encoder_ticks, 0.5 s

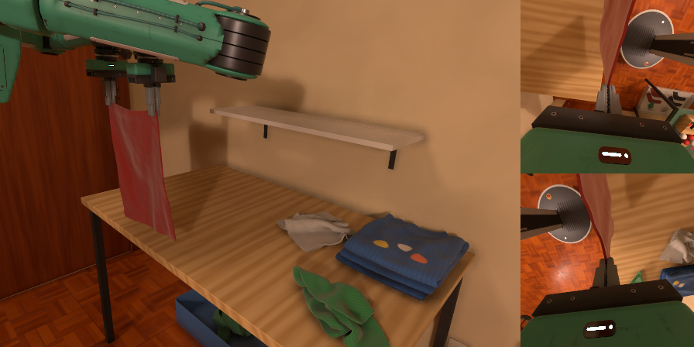R joints 76 39 -79 127 81 -98 -4, 432 -122 440, 1 0 -100, 100 0 1, 3. L joints 79 40 -83 127 84 -95 -3, 427 124 439, -1 1 -100, -100 0 1, 2. Torso joints 878. Base. Camera -45 -954 584, 70 64 -32, 69 -72 4
2909,2494,1145,3497,2972,936,2006,3,2946,2499,1102,3497,2999,963,2014,2,878,0,0,2048

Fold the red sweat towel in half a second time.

2909,2494,1145,3496,2972,936,2006,0,2946,2500,1102,3496,2999,963,2014,0,878,0,0,2048
